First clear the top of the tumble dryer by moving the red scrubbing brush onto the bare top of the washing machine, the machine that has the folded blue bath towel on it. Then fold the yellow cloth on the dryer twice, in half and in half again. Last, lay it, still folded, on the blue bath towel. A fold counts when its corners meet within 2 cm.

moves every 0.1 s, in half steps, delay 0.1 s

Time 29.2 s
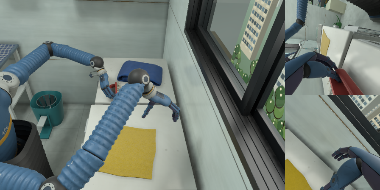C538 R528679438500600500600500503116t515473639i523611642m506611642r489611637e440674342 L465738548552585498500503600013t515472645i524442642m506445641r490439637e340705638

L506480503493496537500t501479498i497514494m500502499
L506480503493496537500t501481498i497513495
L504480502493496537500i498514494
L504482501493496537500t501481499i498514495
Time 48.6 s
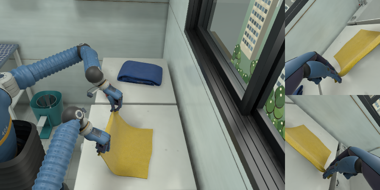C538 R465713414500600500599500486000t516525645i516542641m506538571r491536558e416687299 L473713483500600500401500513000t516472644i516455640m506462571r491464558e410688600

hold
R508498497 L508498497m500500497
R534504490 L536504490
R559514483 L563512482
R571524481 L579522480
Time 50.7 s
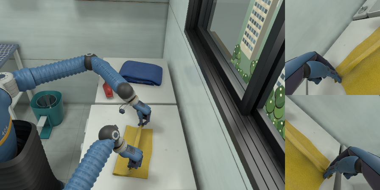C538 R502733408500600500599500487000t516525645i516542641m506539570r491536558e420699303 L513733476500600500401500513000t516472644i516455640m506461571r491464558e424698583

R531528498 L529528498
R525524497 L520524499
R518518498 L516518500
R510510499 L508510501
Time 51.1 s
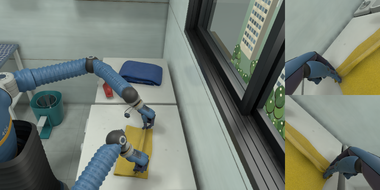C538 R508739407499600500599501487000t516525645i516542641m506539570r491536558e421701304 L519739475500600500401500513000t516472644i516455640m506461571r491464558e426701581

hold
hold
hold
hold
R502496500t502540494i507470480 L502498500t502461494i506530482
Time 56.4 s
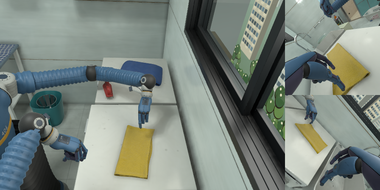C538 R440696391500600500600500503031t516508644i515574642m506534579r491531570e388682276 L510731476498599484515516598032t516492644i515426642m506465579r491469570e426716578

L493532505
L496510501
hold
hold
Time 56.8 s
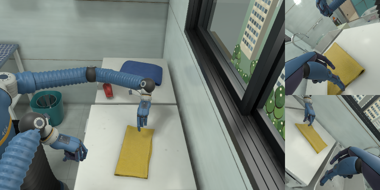C538 R440696391500600500600500503031t516508644i515574642m506534579r491531570e388682276 L510736476498599484515516598032t516492644i515426642m506465579r491469570e425718579

hold
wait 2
R497496506
L498496504
hold
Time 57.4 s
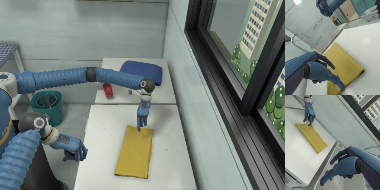C538 R440696392500600500600500503031t516508644i515574642m506534579r491531570e389682277 L510736476498599484515516598032t516492644i515426642m506465579r491469570e425718579

hold
hold
L500508502
L500520502
L499526504
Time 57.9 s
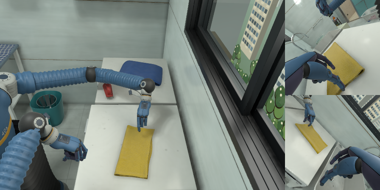C538 R440696392500600500600500503031t516508644i515574642m506534579r491531570e388682277 L510739476498599484515516598032t516492644i515426642m506465579r491469570e424720579

L499524504500502500500
L499522504
L498528502
L499528504
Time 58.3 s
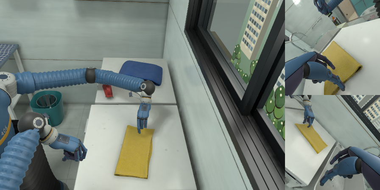C538 R439696391500600500600500503031t516508644i515574642m506534579r491531570e389682277 L510741476499599484515516598032t516492644i515426642m506465579r491469570e424721579

L503502504500500500500
hold
R501496504 L501500504500500500500
L501502504
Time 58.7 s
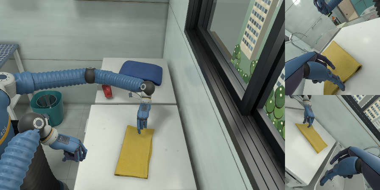C538 R439696391500600500600500503031t516508644i515574642m506534579r491531570e390682277 L510741476499599484516516597032t516492644i515426642m506465579r491469570e424722579

hold
L501500504
L500502502e502490498
Le502482502
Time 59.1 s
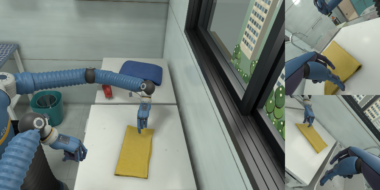C538 R440696392500600500600500503031t516508644i515574642m506534579r491531570e390682277 L511741477499599484515516598032t516492644i515426642m506465579r491469570e424721579

Le501476504
L494488499
hold
hold
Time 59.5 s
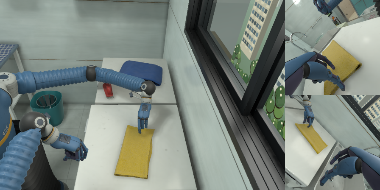C538 R440696391500600500600500503031t516508644i515574642m506534579r491531570e388682277 L511741477499599484516516598032t516492644i515426642m506465579r491469570e424717581

R498500504 L500500502
L500498502
R499498504 Le502486500
L496496501e501460508
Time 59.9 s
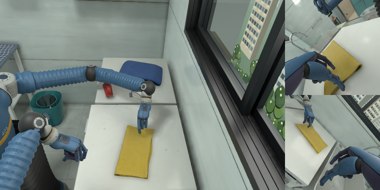C538 R440696392500600500600500503031t516508644i515574642m506534579r491531570e388682277 L511741476499599484516516598032t516492644i515426642m506465579r491469570e424716581

Le501444510
Le501442508
Le504442502
Le502442502
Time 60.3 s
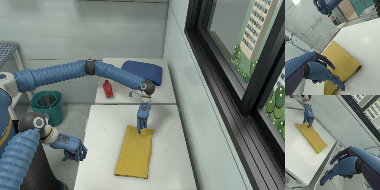C538 R440696391500600500600500503031t516508644i515574642m506534579r491531570e388682277 L510741476499599484516516598032t516492644i515426642m506465579r491469570e424703584

Le502440498
Le502442496
L498496502e503442492
Le503446490
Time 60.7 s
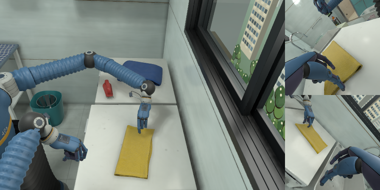C538 R440696391500600500600500503031t516508644i515574642m506534579r491531570e388682277 L510741477499599484515516598032t516492644i515426642m506465579r491469570e423690584

Le504444486
hold
hold
hold
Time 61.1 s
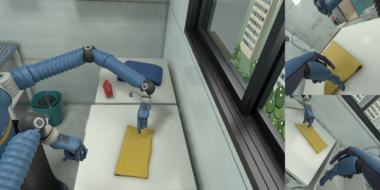C538 R440696391500600500600500503031t516508644i515574642m506534579r491531570e388682277 L510741476499599484515516598032t516492644i515426642m506465579r491469570e423682583

hold
hold
hold
L498512502e507504491
L498524502500500502500
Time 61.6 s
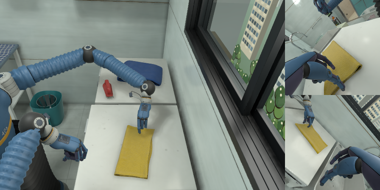C538 R440696391500600500600500503031t516508644i515574642m506534579r491531570e388682277 L510741476499599484515516598032t516492644i515426642m506465579r491469570e423682583

L498518502
L498504502500500502500
L498504502t499499500
hold
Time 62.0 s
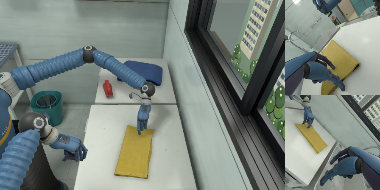C538 R440696391500600500600500503031t516508644i515574642m506534579r491531570e388682277 L510744477498599485515515598032t515492644i515426642m506465579r491469570e424683583

Lt499498500
L496504499t499496500i500503500
L496504498496500501500t499495500i500505500
L497504496492500501500
L497504494490500501500i500505500
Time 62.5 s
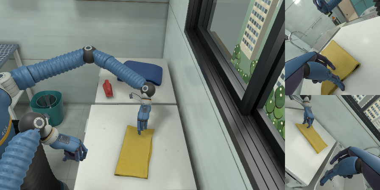C538 R440696392500600500600500503031t516508644i515574642m506534579r491531570e388682277 L510744476498598482515518597029t515492644i515431642m506465579r491469570e424683583

L495504491490500501500i500505500
R498496502 L495506491492500503500t500495500i500505500
L495506493492502503500i500505500e504540499
L495506493492502503500i500505500e504548499
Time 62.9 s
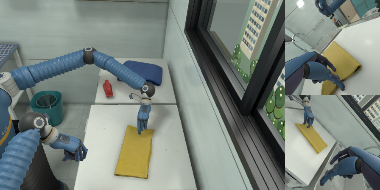C538 R440696392500600500600500503031t516508644i515574642m506534579r491531570e388682277 L510743475497598478515522596025t515490644i515436642m506465579r491469570e424687583

L497508494490500501500t500495500i500505500
L497508494490500501500i500505500
L495510493490500503500i500505500
L495512491490500503500i500505500
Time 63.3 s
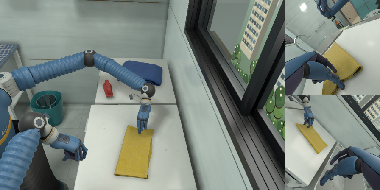C538 R440696392500600500600500503031t516508644i515574642m506534579r491531570e388682277 L510743474496596474515527595021t516490644i515442642m506465579r491469570e423691584

L495512493490500503500i500505500
L495514493490500503500i500505500e504544497
Li499506500e502546498
Li499506499
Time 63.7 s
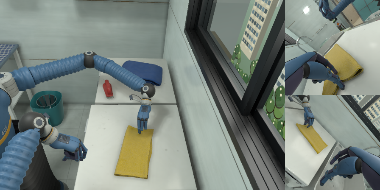C538 R440696392500600500600500503031t516508644i515574642m506534579r491531570e388682277 L510743473495595470515530594018t515490644i515449643m506465579r491469570e423695585

L497516496494500501500t499495500i500506499
Li500506500
hold
Li500505500
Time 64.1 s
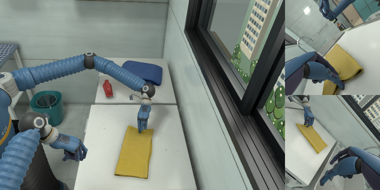C538 R440696392500600500600500503031t516508644i515574642m506534579r491531570e388682277 L510743473496595470515530594015t516490644i515455643m506465579r491469570e423696585

L495508491
L496492487e505522493
L494474483t499494501i501507497
L492458481500500500500t500479501i504519489m501501498r500500497
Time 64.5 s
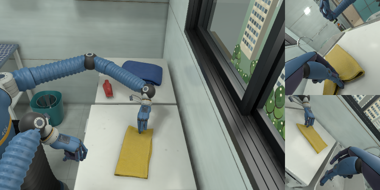C538 R440696391500600500600500503031t516508644i515574642m506534579r491531570e388683277 L510741470495595469515532594009t516487644i516460642m506464579r491469570e424697584

L491448477510500497500t501465499i507529481m501500496r500500496
R496496501 L491450473523500495500t501461497i507529479
L492452469529500494500t501461497m500500496r500499496e524426453
L492454467533500494500m500500496e523420447
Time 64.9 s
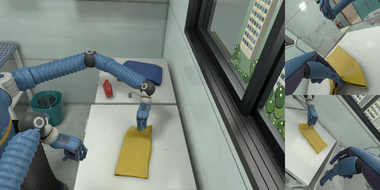C538 R440696391500600500600500503031t516508644i515574642m506534579r491531570e388682277 L508731465498599485516515598004t516482645i516463640m506463576r491468565e426686579

L494458469529500496500m500500496r500499496e519428448
L495466477523500495500m500500496r500499497e516450456
L496476487515500496500t501462497r500499497e512470467
Lm500500496r500499497
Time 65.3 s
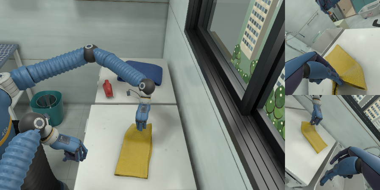C538 R440696391500600500600500503031t516508644i515574642m506534579r491531570e389682277 L508725461500600500516500599004t516482645i516463640m506462573r491466560e429673571

L498496502502500500500r500499497
R498498504 Lm500500496r500498498
hold
Lm501500497
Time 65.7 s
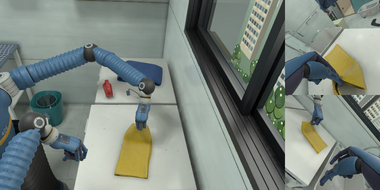C538 R440696392500600500600500503031t516508644i515574642m506534579r491531570e389682277 L508725461500600500516500599004t516482645i516463640m506462570r491465558e429673570

Lm501500497
L496496501
L496498499
Lm500501497
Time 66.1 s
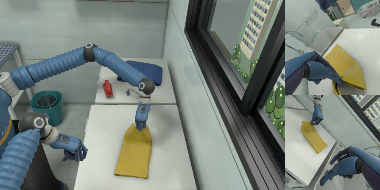C538 R440696392500600500600500503031t516508644i515574642m506534579r491531570e389682277 L508725461500600500516500599004t516482645i516463640m507462569r491464558e429673571

hold
hold
hold
L494480481
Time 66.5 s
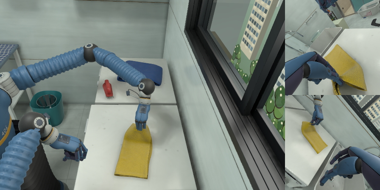C538 R440696392500600500600500503031t516508644i515574642m506534579r491531570e389682277 L508725460500600500516500599004t516482645i516463640m507462568r491464558e429673570

L491464459
L486462436e520484452
L483476425e521484444
R498498502 L484494423e521494446
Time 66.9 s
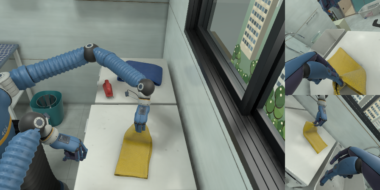C538 R440696391500600500600500503031t516508644i515574642m506534579r491531570e388682277 L506719448500600500516500599004t516482645i516463640m507462568r491464558e432669563

L485512426e523508447
L485526429e523512447
L486532434e521516450
L487528442e518514454
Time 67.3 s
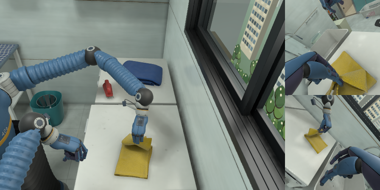C538 R440696392500600500600500503031t516508644i515574642m506534579r491531570e389682277 L503725433500600500516500599004t516482645i516463640m507462568r491464558e436670553

L488522454
L493510475
L495504493
hold
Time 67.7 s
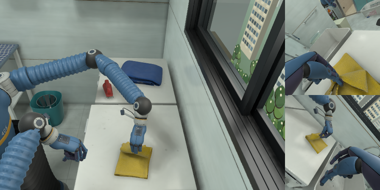C538 R440696391500600500600500503031t516508644i515574642m506534579r491531570e389682277 L502728426500600500516500599004t516482645i516463640m507462568r491464558e438671548

hold
hold
hold
R498496502
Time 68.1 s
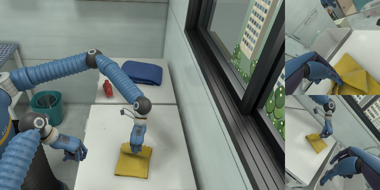C538 R440696391500600500600500503031t516508644i515574642m506534579r491531570e389682277 L502728426500600500516500599004t516482645i516463640m507462568r491464558e438671549

L498496502
L499498496506500499500
L496502487515500496500
L493506477525500495500
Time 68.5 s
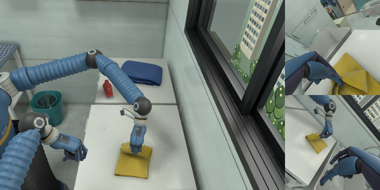C538 R440696392500600500600500503031t516508644i515574642m506534579r491531570e389682277 L502729425501600507516493599004t516482645i516463640m507462568r491464558e438669546

L492508469533500494500e509456412
L490508464539500493500e508450394
L490510464539500493500e504454390
L492510467539500491500
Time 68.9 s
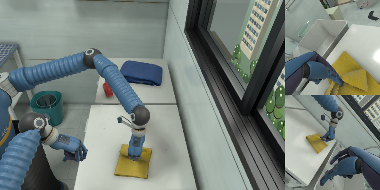C538 R440696391500600500600500503031t516508644i515574642m506534579r491531570e389683277 L501732419505594533515466593004t516482645i516463640m507462568r491464558e439659527

L492508467539500491500
L490512466539500493500
L492514467539500493500
L492514467539502493500e500520389
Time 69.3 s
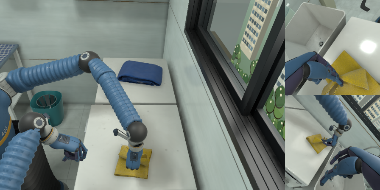C538 R440696391500600500600500503031t516508644i515574642m506534579r491531570e389682277 L500734413509581558513441580004t516481645i516464640m507462568r491464558e439653506

L492512469537502493500e503538400
L491510475529500494500e505542418
L494506485521500495500e501534444
L495500493513500496500e501524462
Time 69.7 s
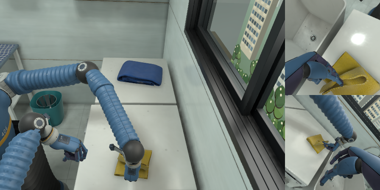C538 R440696391500600500600500503031t516508644i515574642m506534579r491531570e389682277 L500736409511569572511427568004t516481645i516464640m507462568r491464558e439659491

hold
hold
hold
hold
hold
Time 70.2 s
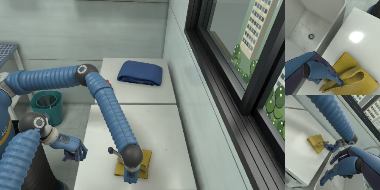C538 R440696391500600500600500503031t516508644i515574642m506534579r491531570e389682277 L499736409512567574510426566003t516481645i516464640m507462568r491464558e439659490

hold
L499498504
hold
hold
hold
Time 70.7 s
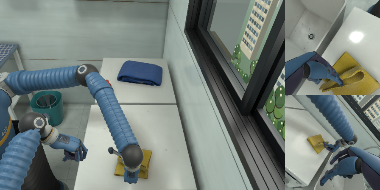C538 R440696391500600500600500503031t516508644i515574642m506534579r491531570e389682277 L500736409512567573510426566003t516481645i516464640m507462568r491464558e439660490

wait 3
L496496498
L497496494t501470498i504519486m500502500r500501502e506528485
L495496491t500487500i500495498m500503504r500502506e508534485
L497498494t499501500i498477502m500503509r500504511e508536487
L497496494t499506499i499471502m500502506e504526486
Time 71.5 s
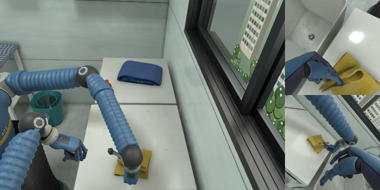C538 R440696391500600500600500503031t516508644i515574642m506534579r491531570e389682277 L499736407512567573510426566004t516477646i516453640m506464572r491467565e440663489

L495498491t498510499i499474502m500501504r500501506e505528480
L493492479t498504499i500490500m500500503e505536474
L490494464r500500501e503550462
L490488456i500503500m500500503e500550454
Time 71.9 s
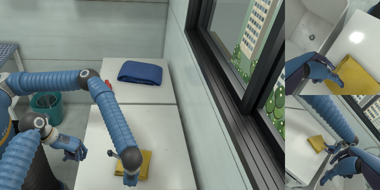C538 R440696391500600500600500503031t516508644i515574642m506534579r491531570e389682277 L499736403512567573510426566023t516486644i515430642m506464574r491468570e441669486

L492480457496500501500e500546456
L492462471483502504500e506536489
L497446492471500504500m501500503
L500432516465500506500
